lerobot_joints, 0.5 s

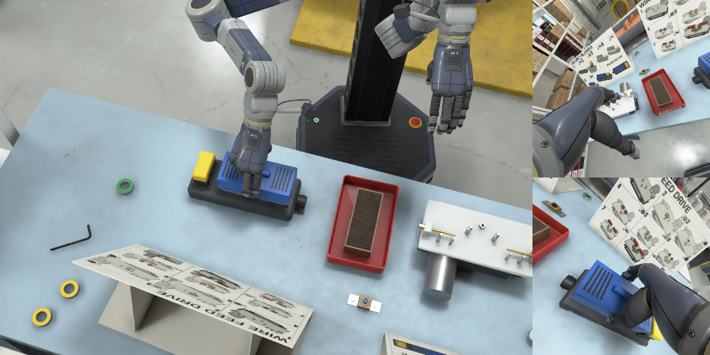R joints 64 77 -73 94 55 -79 38, 552 -354 959, -1 0 -100, 97 -24 -1, 68, tips 15 6 125, 23 89 126, 6 89 125, -10 42 56, -22 42 51. L joints -56 81 26 90 -59 -116 -8, 476 -4 1141, 0 0 -100, -100 0 0, 96, tips 15 12 123, 21 -106 124, 4 -106 125, -13 -107 122, -28 -104 102. Torso joints 527. Camera 1210 -299 2165, -48 -3 -88, -4 100 -1
{"right_j1.pos": 64.3, "right_j2.pos": 76.9, "right_j3.pos": -72.9, "right_j4.pos": 93.9, "right_j5.pos": 54.5, "right_j6.pos": -78.8, "right_j7.pos": 38.3, "right_grip.pos": 71, "right_thumb_x.pos": 14.7, "right_thumb_y.pos": 5.9, "right_thumb_z.pos": 124.7, "right_index_x.pos": 23.3, "right_index_y.pos": 89.0, "right_index_z.pos": 125.5, "right_middle_x.pos": 6.1, "right_middle_y.pos": 89.3, "right_middle_z.pos": 125.1, "right_ring_x.pos": -10.0, "right_ring_y.pos": 42.2, "right_ring_z.pos": 56.1, "right_little_x.pos": -21.7, "right_little_y.pos": 41.7, "right_little_z.pos": 50.7, "left_j1.pos": -56.4, "left_j2.pos": 80.5, "left_j3.pos": 26.3, "left_j4.pos": 89.7, "left_j5.pos": -59.2, "left_j6.pos": -115.6, "left_j7.pos": -7.6, "left_grip.pos": 100, "left_thumb_x.pos": 15.0, "left_thumb_y.pos": 12.0, "left_thumb_z.pos": 123.1, "left_index_x.pos": 21.1, "left_index_y.pos": -105.7, "left_index_z.pos": 124.2, "left_middle_x.pos": 4.0, "left_middle_y.pos": -106.2, "left_middle_z.pos": 125.3, "left_ring_x.pos": -12.5, "left_ring_y.pos": -106.9, "left_ring_z.pos": 121.5, "left_little_x.pos": -28.1, "left_little_y.pos": -104.4, "left_little_z.pos": 102.2, "t1.pos": 527.4}

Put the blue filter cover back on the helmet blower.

{"right_j1.pos": 64.7, "right_j2.pos": 75.2, "right_j3.pos": -74.0, "right_j4.pos": 94.2, "right_j5.pos": 52.9, "right_j6.pos": -77.7, "right_j7.pos": 38.4, "right_grip.pos": 56, "right_thumb_x.pos": 17.3, "right_thumb_y.pos": 48.7, "right_thumb_z.pos": 115.5, "right_index_x.pos": 22.6, "right_index_y.pos": 66.4, "right_index_z.pos": 123.6, "right_middle_x.pos": 5.6, "right_middle_y.pos": 66.6, "right_middle_z.pos": 121.0, "right_ring_x.pos": -10.5, "right_ring_y.pos": 41.7, "right_ring_z.pos": 56.7, "right_little_x.pos": -21.3, "right_little_y.pos": 41.7, "right_little_z.pos": 50.6, "left_j1.pos": -56.4, "left_j2.pos": 80.5, "left_j3.pos": 26.3, "left_j4.pos": 89.7, "left_j5.pos": -59.2, "left_j6.pos": -115.6, "left_j7.pos": -7.6, "left_grip.pos": 100, "left_thumb_x.pos": 15.0, "left_thumb_y.pos": 12.0, "left_thumb_z.pos": 123.1, "left_index_x.pos": 21.1, "left_index_y.pos": -105.7, "left_index_z.pos": 124.2, "left_middle_x.pos": 4.0, "left_middle_y.pos": -106.2, "left_middle_z.pos": 125.3, "left_ring_x.pos": -12.5, "left_ring_y.pos": -106.9, "left_ring_z.pos": 121.5, "left_little_x.pos": -28.1, "left_little_y.pos": -104.4, "left_little_z.pos": 102.2, "t1.pos": 527.5}
